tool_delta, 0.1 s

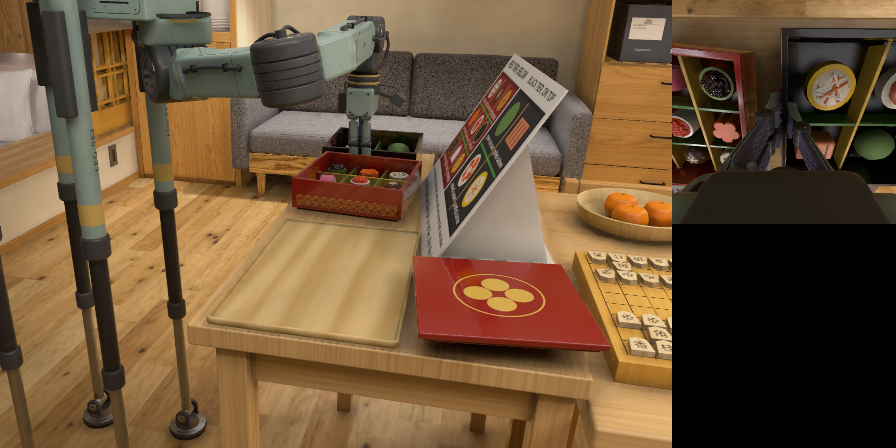R 58 332 1213, 0 100 -1, 20 1 98, 6. Base. Camera 1133, 1 37 93, 100 -2 0

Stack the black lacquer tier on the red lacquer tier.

R500500495500500500495
